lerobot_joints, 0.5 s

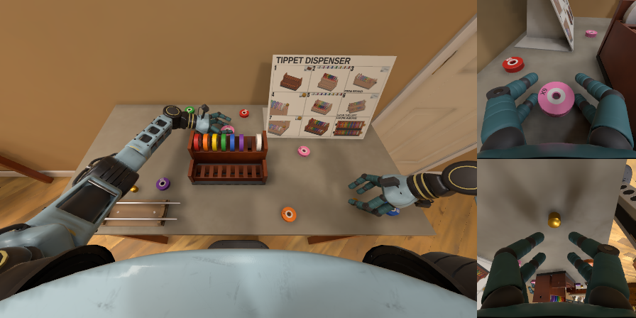R joints 105 123 -118 129 97 -73 -155, 285 -373 56, 15 40 -91, -94 35 0, 35, tips 19 -26 131, 19 25 131, -19 26 131, -19 -26 131. L joints 49 21 -47 47 116 -65 -1, 596 48 27, 11 -92 -38, -99 -12 0, 54, tips 19 35 131, 19 -35 131, -19 -37 131, -19 36 131. Torso joints 705. Base. Head 0 58. Camera 121 -1 540, 53 0 -85, 0 -100 0
{"right_j1.pos": 105.4, "right_j2.pos": 123.3, "right_j3.pos": -117.8, "right_j4.pos": 129.4, "right_j5.pos": 96.6, "right_j6.pos": -72.5, "right_j7.pos": -155.4, "right_grip.pos": 31, "right_thumb_x.pos": 18.6, "right_thumb_y.pos": -25.5, "right_thumb_z.pos": 130.7, "right_index_x.pos": 18.6, "right_index_y.pos": 25.4, "right_index_z.pos": 131.2, "right_middle_x.pos": -18.6, "right_middle_y.pos": 25.6, "right_middle_z.pos": 131.2, "right_ring_x.pos": -18.6, "right_ring_y.pos": -25.7, "right_ring_z.pos": 131.0, "left_j1.pos": 48.6, "left_j2.pos": 20.6, "left_j3.pos": -47.4, "left_j4.pos": 47.3, "left_j5.pos": 116.2, "left_j6.pos": -65.5, "left_j7.pos": -1.0, "left_grip.pos": 48, "left_thumb_x.pos": 18.6, "left_thumb_y.pos": 35.0, "left_thumb_z.pos": 131.3, "left_index_x.pos": 18.6, "left_index_y.pos": -34.8, "left_index_z.pos": 131.0, "left_middle_x.pos": -18.6, "left_middle_y.pos": -36.6, "left_middle_z.pos": 131.4, "left_ring_x.pos": -18.6, "left_ring_y.pos": 35.8, "left_ring_z.pos": 131.3, "t1.pos": 705.0, "forward.pos": 0.0, "left.pos": 0.0, "turn_left.pos": 0.0, "pan.pos": 0.1, "tilt.pos": 58.1}

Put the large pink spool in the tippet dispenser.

{"right_j1.pos": 105.4, "right_j2.pos": 123.3, "right_j3.pos": -117.8, "right_j4.pos": 129.4, "right_j5.pos": 96.6, "right_j6.pos": -72.6, "right_j7.pos": -155.4, "right_grip.pos": 32, "right_thumb_x.pos": 18.5, "right_thumb_y.pos": -25.6, "right_thumb_z.pos": 130.7, "right_index_x.pos": 18.6, "right_index_y.pos": 25.7, "right_index_z.pos": 131.3, "right_middle_x.pos": -18.6, "right_middle_y.pos": 25.4, "right_middle_z.pos": 131.1, "right_ring_x.pos": -18.6, "right_ring_y.pos": -25.4, "right_ring_z.pos": 131.5, "left_j1.pos": 49.9, "left_j2.pos": 24.6, "left_j3.pos": -49.8, "left_j4.pos": 54.8, "left_j5.pos": 117.8, "left_j6.pos": -63.8, "left_j7.pos": 4.6, "left_grip.pos": 48, "left_thumb_x.pos": 18.6, "left_thumb_y.pos": 34.9, "left_thumb_z.pos": 131.6, "left_index_x.pos": 18.6, "left_index_y.pos": -34.7, "left_index_z.pos": 131.4, "left_middle_x.pos": -18.6, "left_middle_y.pos": -33.6, "left_middle_z.pos": 130.4, "left_ring_x.pos": -18.6, "left_ring_y.pos": 34.4, "left_ring_z.pos": 131.2, "t1.pos": 704.8, "forward.pos": -0.1, "left.pos": -0.1, "turn_left.pos": 0.0, "pan.pos": 0.1, "tilt.pos": 58.1}
